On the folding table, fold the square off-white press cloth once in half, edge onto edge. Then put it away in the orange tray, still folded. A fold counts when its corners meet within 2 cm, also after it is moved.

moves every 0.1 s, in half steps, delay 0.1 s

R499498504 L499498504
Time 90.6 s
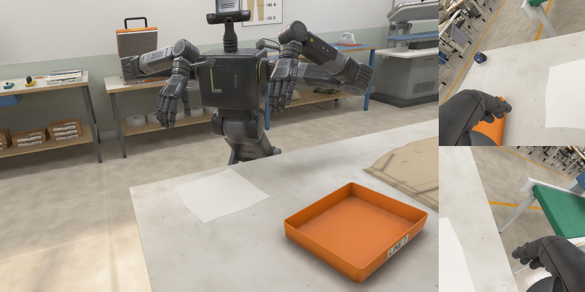C523 R463580502500600500458500409096t515488623i521606624m504606625r487607622l472604602e413549575 L543571498500600500542500591096t515512623i521394624m504394625r487393622l472396602e617564537

R500504502 L500502502e497510497
R498516502e498506500 L498514502e495526493
R498532502e495516497 L498530502e492544488
R498544502e493530494 L498544500e491560486
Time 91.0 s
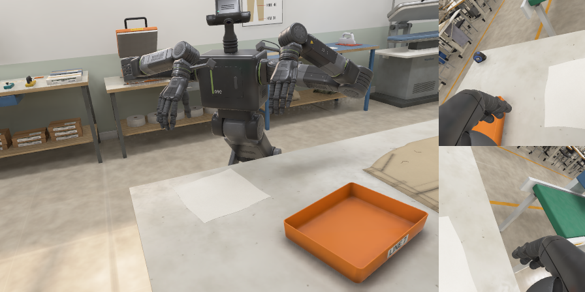C523 R463583502500600500458500409096t515488623i521606624m504606625r487607622l472604602e413550574 L543573498500600500542500591096t515512623i521394624m504394625r487393622l472396602e617566536

R498554500e492540490 L498554500e494564489
R498558500500500498500e492544490 L498560502500500498500e498564491
R500552502e492542490 L499550504e498554491
R499540504500500500500e492538488 L497540503e496552489
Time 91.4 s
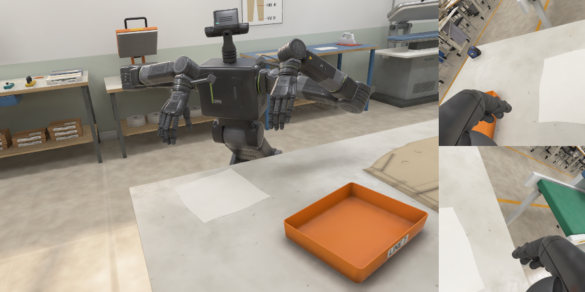C523 R463596502501600501458501409096t515488623i521606624m504606625r487607622l472604602e411560573 L542587497501600501542499591096t515512623i521394624m504394625r487393622l472396602e616582533

R499542504e493540486 L499540504e496554489
R499538504e493540486 L500538502502500500500e495552487
R499542504e491544486 L500542502e495554487
R498538502e491542486 L500538502500500500500e495554487
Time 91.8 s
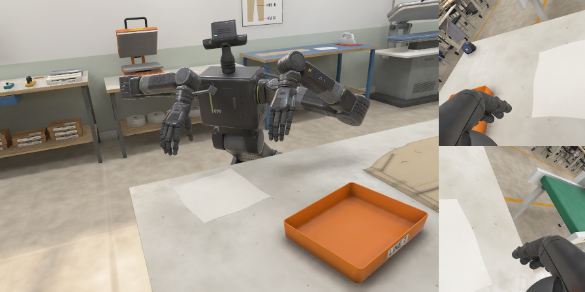C523 R463604502500600501458501409096t515488623i521606624m504606625r487607622l472604602e409567571 L542594497500600501542499591096t515512623i521394624m504394625r487393622l472396602e615590531

R499536504e493538486 L499538506e495552487
R501526504e493532486 L499528506e493548484
R501516506498500500500e494526489 L501516506498500500500e488544479
R501500506 L501500506498500502500e491524486
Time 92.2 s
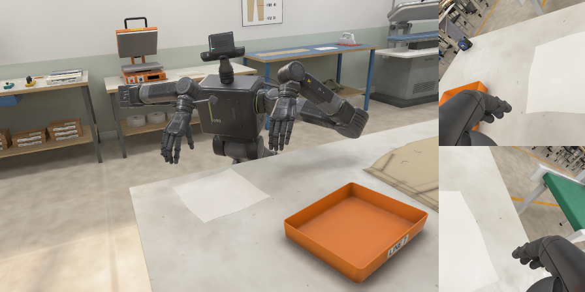C523 R463611502500600501458501409096t515488623i521606624m504606625r487607622l472604602e407575568 L542602498500600501542499591096t515512623i521394624m504394625r487393622l472396602e614601528

Le497508495
hold
hold
hold
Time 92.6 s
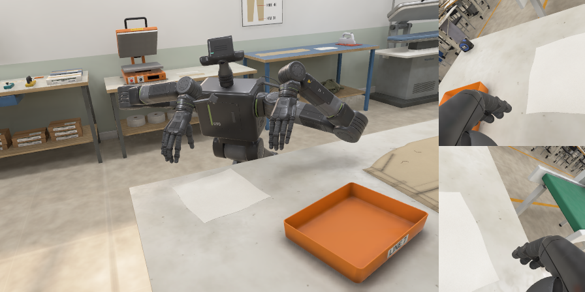C523 R463611503500600500458500409096t515488623i521606624m504606625r487607622l472604602e407576567 L543602498499600500542500591096t515512623i521394624m504394625r487393622l472396602e612604526

R506502499498510500500t500503501i500497501m500497500r500497500l500498501 L478504477502510500500t500497501i500503501m500503500r500503500l500502501e493500492
R516502501496520499500t500508501i500492501m500491500r500491500l500494503 L457508454502522502500t500492501i500508501m500509500r500509500l500506503e480504481
R522500501495528497500t500512501i500489501m500488500r500488500l500492504e534474487 L443512434503528505500t500488501i500511501m500512500r500512500l500508504
R525500499495532497500t500511500i500488500m500488500r500488500e539464488 L434512426503532507500t500488500i500512500m500512500r500512500
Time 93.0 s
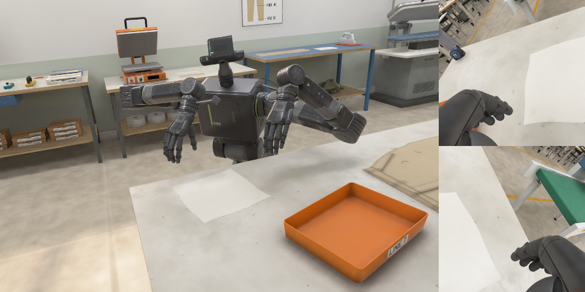C523 R465611502501600498450499414091t515494624i521599626m504600625r488600622l472600604e409575566 L537603492499600501551500586091t515506624i521401626m504400625r488400622l472400604e610604524

R527500500495536497500t500511500i500489500m500488500r500488500l501495502e550460486 L429514421503536507500t500489500i500511500m500512500r500512500l500505502
R529502500493536496500t500504500i500498500m500498500r500494500l501494503e550464484 L425514420503536507500t500496500i500502500m500502500r500506500l501507503
R531500499493536496500t500515500i500493500m500496500r500496500l500493503e554472485 L422514424501536506500t500485500i500507500m500505500r500505500l501507503
R531504497495534495500t500503500i500497500m500497500e553484483 L421520432501534506500t500497500i500503500r500502500
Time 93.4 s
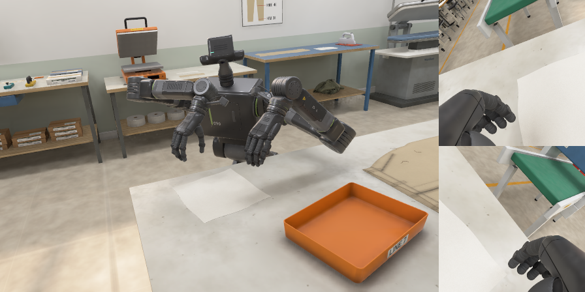C523 R472612501503600493427497432067t515507625i521588626m504590625r488588622l472591608e421566563 L520607473495600506573500568066t515493625i521412626m504411625r488412622l473409609e593609513

R532502493495530497500t500510500i500495500l500497501e558478486 L421522440501530506500t500490500i500505500
R529502490495524497500t500496500i500501500r500499500 L426520455501526506500t500504500i500499500
R524500491497518497500i500501500 L437518470501520506500i500499500
R520500494498514498500 L451514479499514504500
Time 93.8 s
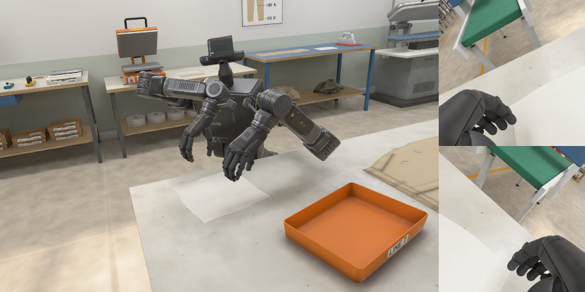C523 R478613499503599489416497445059t515511625i521585626m504586625r488586622l472588610e429563561 L507611463492599509584502554059t515488625i521415626m504414625r488414622l473412609e581611508

R511500498498508500500 L472508490500508502500
hold
hold
hold
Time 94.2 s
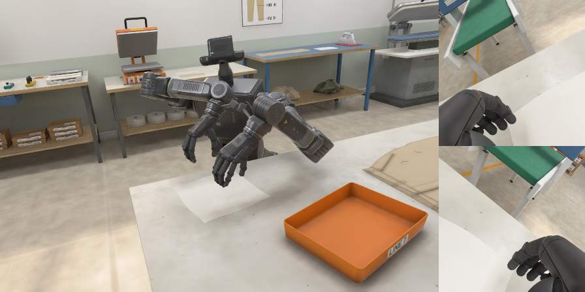C523 R480613498503599488414497450063t515508625i521586626m504586625r488586622l472588609e434564559 L502613461491599509587503550062t515492625i521414626m504414625r488414622l473412609e575611506

hold
hold
L499496504
R497496503
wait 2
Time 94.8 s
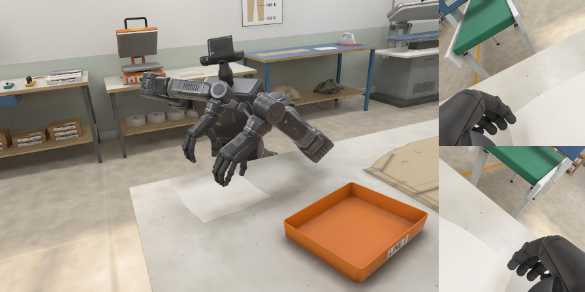C523 R480613498503599488414497450063t515508625i521586626m504586625r488586622l472588609e433564559 L502613461491599509587503550062t515492625i521414626m504414625r488414622l473412609e576611506

hold
R497524503 L498524502
R497552503 L495550503
R496570501 L495570503
R496568501 L498568502
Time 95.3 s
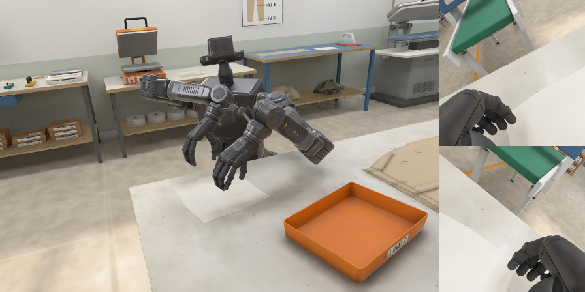C523 R480618498503599488414497450063t515508625i521586626m504586625r488586622l472588609e433566558 L501618461491599509587503550062t515492625i521414626m504414625r488414622l473412609e577614507

R497564503e495546485 L498562502
R499556504e493554484 L499556504
R499544504e497544487 L499544504
R497532503 L499532504
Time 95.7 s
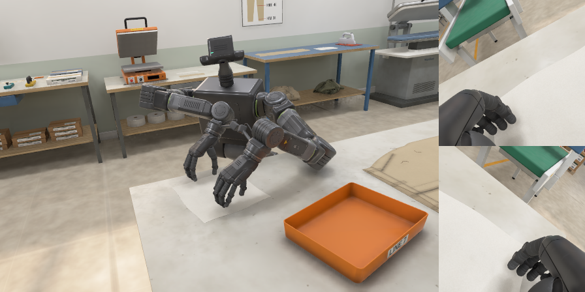C523 R479632498503599488414497449063t515508625i521586626m504586625r488586622l472588609e431575556 L501631461491599509587503550062t515492625i521414626m504414625r488414622l473412609e579621510

R506486501 L502494502500500500500
R505486503 L503494503
hold
R500498500 L500498500
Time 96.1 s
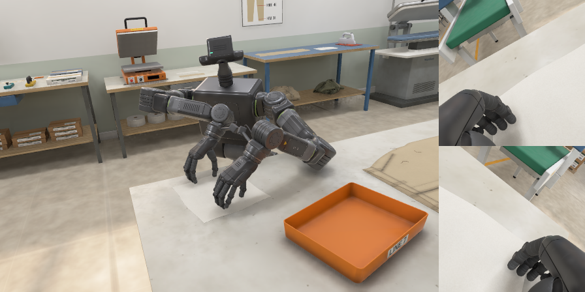C523 R479632498504599488414497449063t515508624i521586626m504586625r488586622l472588609e431576555 L501631461491599508587503550062t515492625i521414626m504414625r488414622l473412609e580621510

R500496500
L502498502
Le506490499
hold
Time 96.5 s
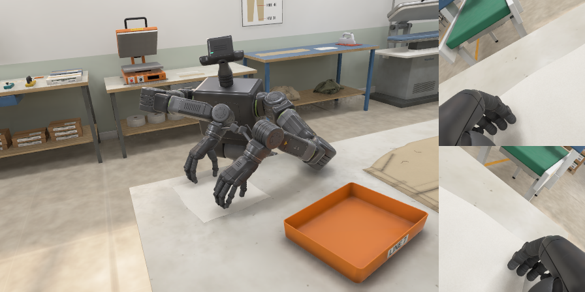C523 R479633498503599488414497450063t515508625i521586626m504586625r488586622l472588609e431576555 L501631461491599508587503550062t515492625i521414626m504414625r488414622l473412609e580621510

Le509486498
hold
hold
hold
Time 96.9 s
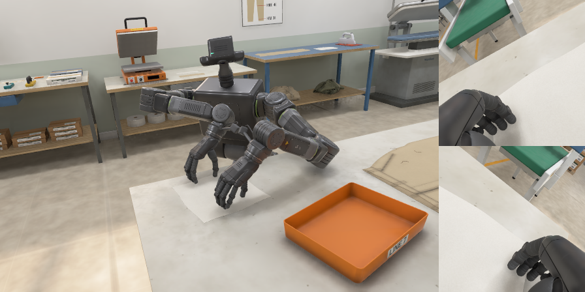C523 R479633498503599488414497450063t515508625i521586626m504586625r488586622l472588609e431577555 L501631461491599508587503550062t515492625i521414626m504414625r488414622l473412609e582619510

R500498502
Le504494499
L500496502e515476499
L500496502e523460499
